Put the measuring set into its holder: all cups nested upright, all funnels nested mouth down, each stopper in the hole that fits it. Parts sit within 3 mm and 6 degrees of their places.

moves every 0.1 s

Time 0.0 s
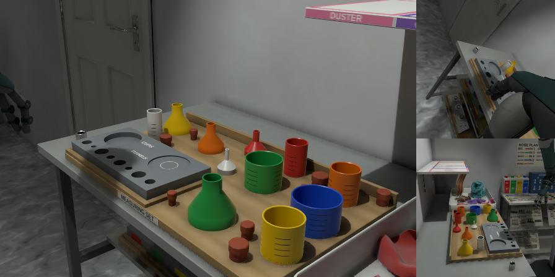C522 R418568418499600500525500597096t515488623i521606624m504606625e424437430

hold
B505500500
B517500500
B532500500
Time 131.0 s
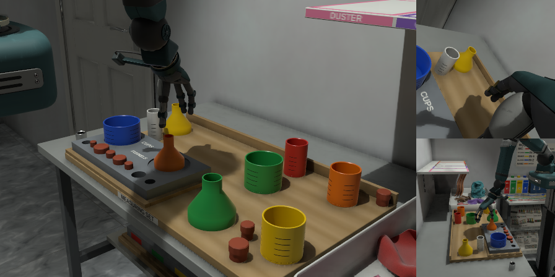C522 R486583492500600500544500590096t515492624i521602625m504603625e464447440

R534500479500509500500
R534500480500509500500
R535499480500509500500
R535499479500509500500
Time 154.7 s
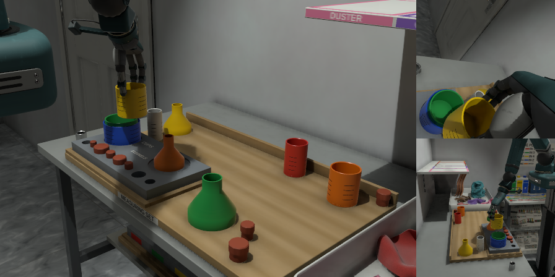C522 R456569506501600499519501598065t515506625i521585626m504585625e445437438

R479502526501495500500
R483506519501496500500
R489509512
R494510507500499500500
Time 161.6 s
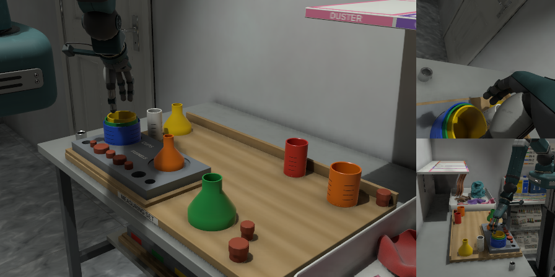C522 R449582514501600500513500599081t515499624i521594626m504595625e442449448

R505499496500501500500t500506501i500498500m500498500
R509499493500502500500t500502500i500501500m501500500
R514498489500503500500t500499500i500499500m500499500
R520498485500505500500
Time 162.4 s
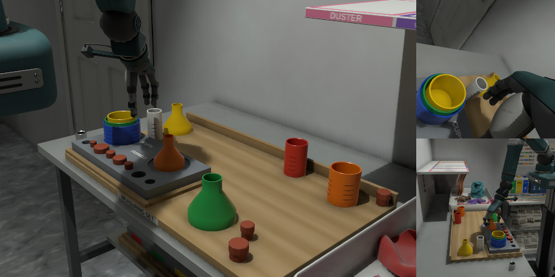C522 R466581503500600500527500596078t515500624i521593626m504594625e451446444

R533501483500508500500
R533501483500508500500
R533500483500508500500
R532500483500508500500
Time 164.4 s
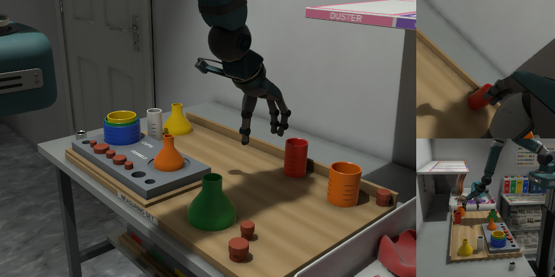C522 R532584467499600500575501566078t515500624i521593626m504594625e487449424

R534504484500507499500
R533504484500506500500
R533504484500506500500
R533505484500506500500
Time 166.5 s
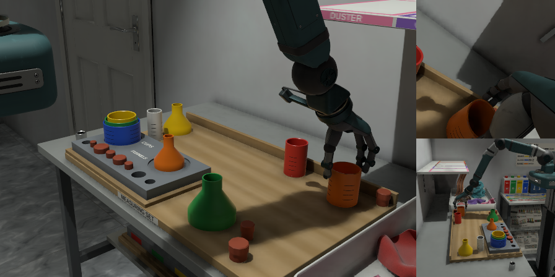C522 R572596450499600500589501545071t515504624i521590626m504590625e505469412

Rt500504500i500496500m500495500
Rt500504500i500496500m500495500
Rt500504500i500496500m500495500
Rt500504500i500496500m500495500
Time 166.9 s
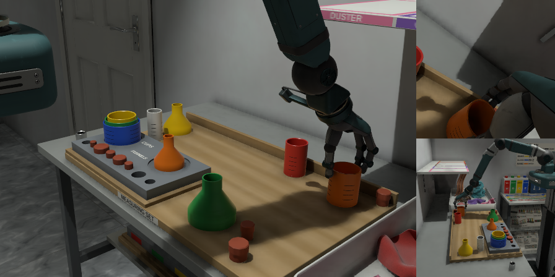C522 R572596450499600500589501545062t515508624i521586626m504584625e505469412

Rt500504500i500496500m500495500
Rt500504500i500496500m500498500
Rt500499500i500495500m501500500
Rt500499500i500500499m500499500
Rt500505500i500498500m500497500
R500499500t501512499i500496499m500496499
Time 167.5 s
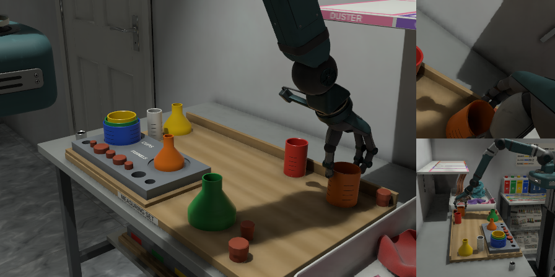C522 R572596450499600500589501545057t515509624i521582625m504581626e505469412

R500495500t501515499i500493500m500495499
R499489501i500493500
R494484502500499500500t500514499i499491500m500493499
R487482504500498500500i499491499
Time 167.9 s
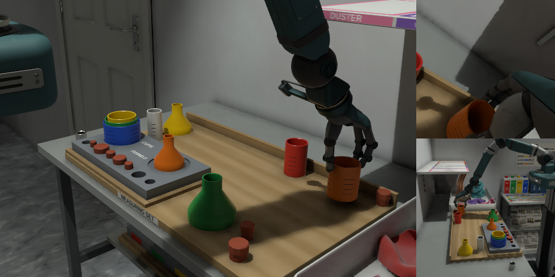C522 R571592450499600500589501546055t515512624i521581626m504581626e504465412

R478483507500497500500
R472484509500496500500
R468486510500495500500
R466487511500495500500
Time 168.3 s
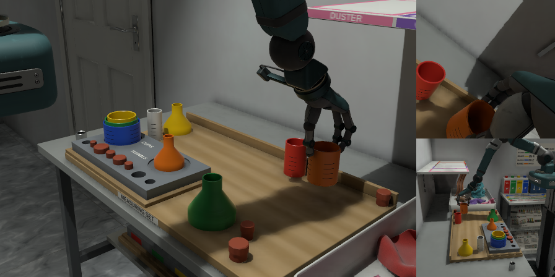C522 R562585453500600500587500550054t515511625i521580625m504580626e498455414

R466486512500495501500
R468485512500495501500
R468486511500495500500
R468488511500495500500
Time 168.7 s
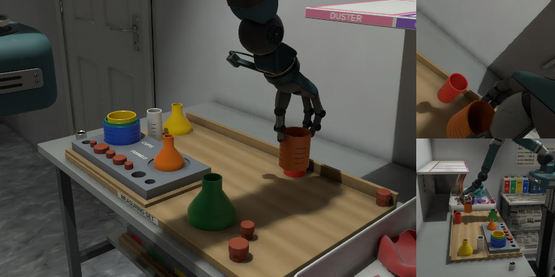C522 R546579458500600500582500557054t515511625i521580625m504580626e491447416

R466488512500494501500
R465488514500493501500
R465489516500493501500
R466492518500493501500
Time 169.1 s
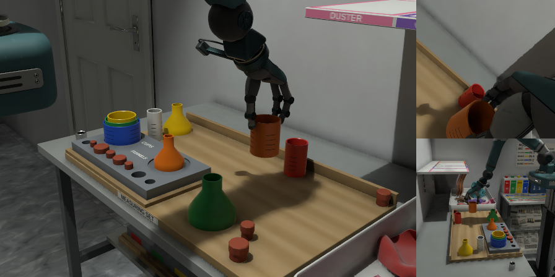C522 R531574463500600500576500565054t515511625i521580625m504580626e483440419

R468494521500492501500
R469495524500492500500
R470494524500492500500
R470493523500492501500
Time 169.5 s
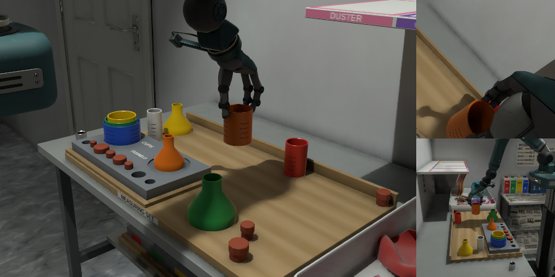C522 R518571472500600500568500573054t515511625i521580625m504580626e476437423

R469493522500492501500
R469494521500492500500
R468495520500492500500
R467495520500492500500
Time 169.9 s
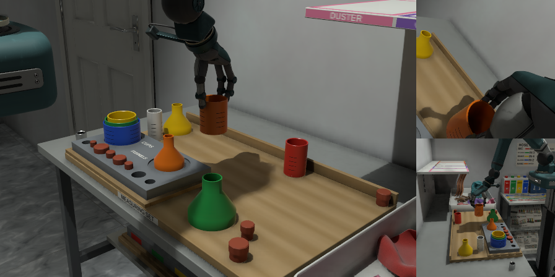C522 R505569480500600499559501581054t515511625i521580625m504580626e469435426

R467495520500492501500
R467496520500492501500
R468497520500492500500
R468498520500492500500
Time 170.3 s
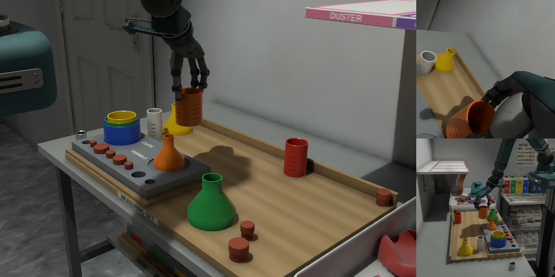C522 R491567488499600499548501588054t515511625i521580625m504580626e462434429

R468498521500492500500
R467498521500492500500
R467498519500492500500
R468499518500492500500
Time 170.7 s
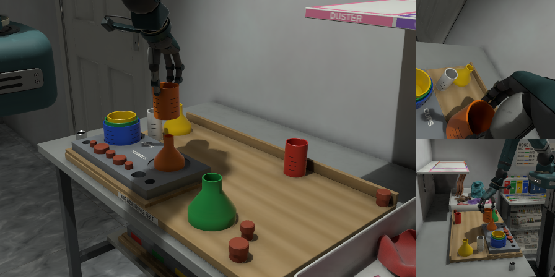C522 R477566497500600499537501593054t515511625i521580625m504580626e455434433

R467500519500492500500
R466501521500492500500
R467501521501493500500
R468501520501493500500
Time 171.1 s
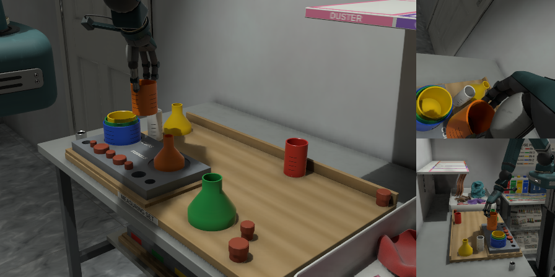C522 R464567505500600499525501597054t515511625i521580625m504580626e449436437

R469500519500493500500
R471500517500494500500
R476503513500495501500
R482507510500497500500
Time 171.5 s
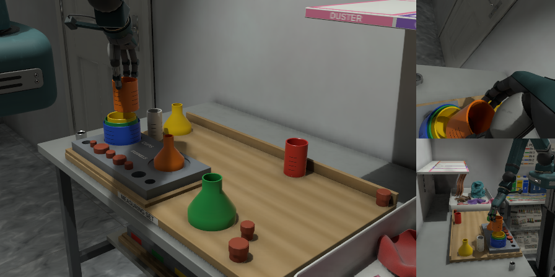C522 R452568512500600499516501599054t515511625i521580625m504580626e443438440

R489510506500498500500
R494510503
R497506500t499515498
R499501499501500500500
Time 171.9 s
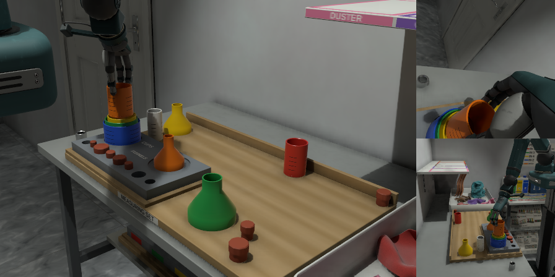C522 R449572514499600499514502599054t515511625i521580625m504580626e442441443

hold
hold
R500500500
hold
R501501500
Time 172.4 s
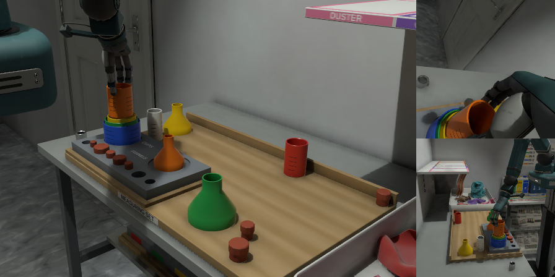C522 R449572514500600499514501599054t514511624i521580625m504580626e442441443

R501502500t502514499m501494499
R500504500
R500505500
R501505500
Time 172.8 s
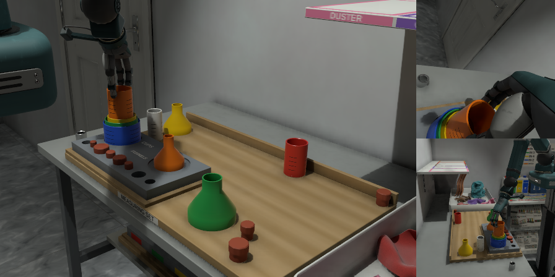C522 R449573514500600499514501599054t515511624i521580625m504580626e442443444

R501505500
R500504501
R500504501
R500505500
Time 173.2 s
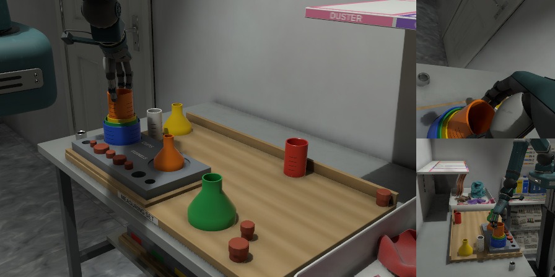C522 R449576514500600499514501599054t515511624i521580625m504580626e442444445

R500505499
R500505499
R500505500
R500505500
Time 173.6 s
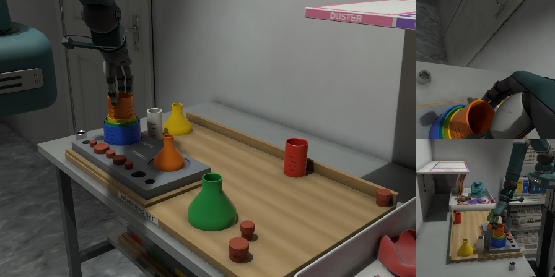C522 R449578514500600499514501599054t515511624i521580625m504580626e442446446

R500505500
R500505500
R500505499
R500505499
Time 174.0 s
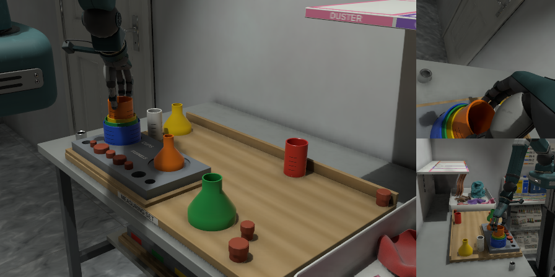C522 R449581514500600499514501599054t515511624i521580625m504580626e442448447

R500506499
R500506500
R501506501
R501505501
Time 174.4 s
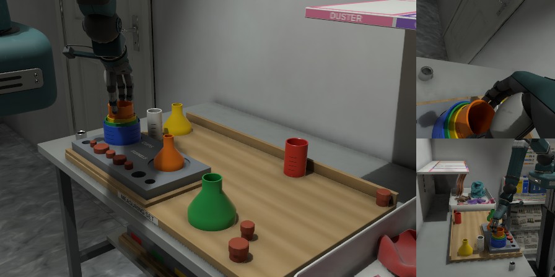C522 R449584514500600499514501599054t515511624i521580625m504580626e443450449

R500504500
R500504499
R500504499
R500504500
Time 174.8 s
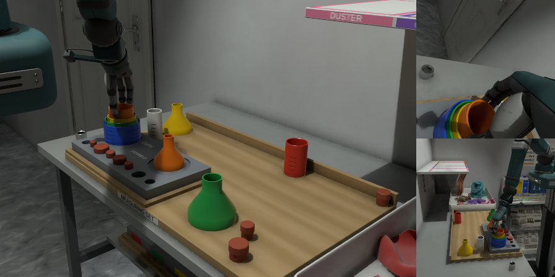C522 R449585514500600499514501599054t515511624i521580625m504580626e443452449

R500504500
R501503500
R501502500
hold
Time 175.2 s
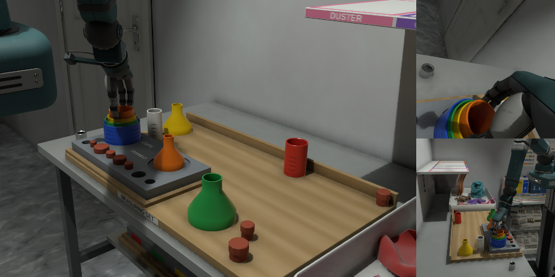C522 R449587514500600499514501599054t515511624i521580625m504580625e443453450

R500500500
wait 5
R500500499
hold
R499499498
hold
hold
hold
R500500500t501508500i500496500m500497500
R501500500t499500500i500499500m500499500
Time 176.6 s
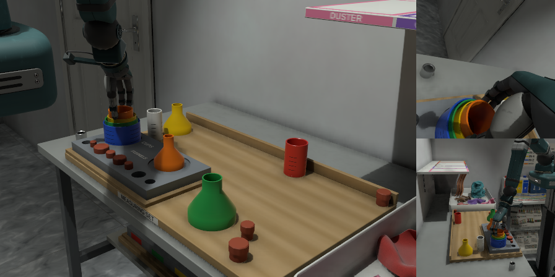C522 R449587514500600499514501599055t515511625i521580625m504580626e443453450

Rt500498500i500502500m500502500
Rt500496500i500504500m500505500
Rt500494500i500508500m500509500
Rt500495500m500509500
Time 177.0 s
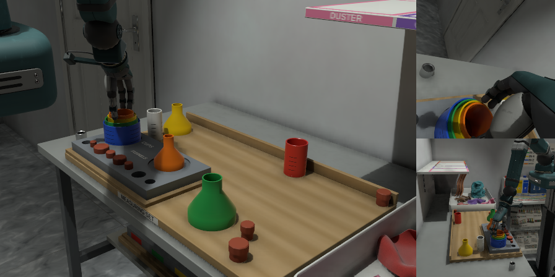C522 R449586514500600499514501599064t515507625i521585626m504585626e443453450

Rt500498500i500504500m500504500
hold
Rt500501500m500499500
hold
R499497500
R499494500
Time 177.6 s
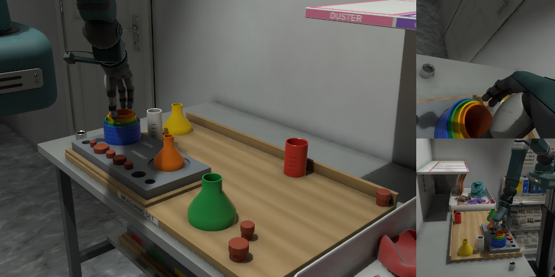C522 R449586514500600499514501599069t515505625i521588626m504589626e443452450

R499491500
R500487500
R500487500
R500489500
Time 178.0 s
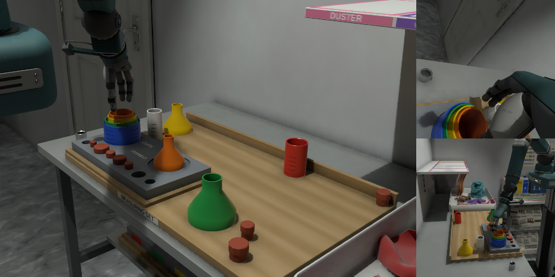C522 R449581514500600499514501599069t515505625i521588626m504589626e442449448

R500493500
hold
hold
hold
R505499498499501500500
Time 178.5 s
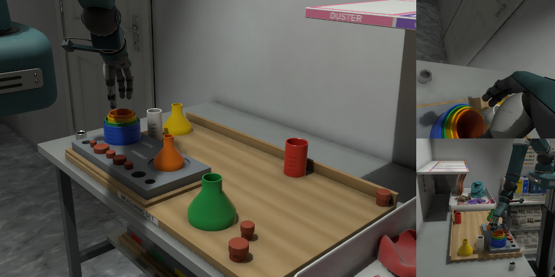C522 R449579514500600499514501599069t515505625i521588626m504589626e442447447

R511498496500502500500
R517498493500503500500
R522498492500505500500
R527498491500506500500
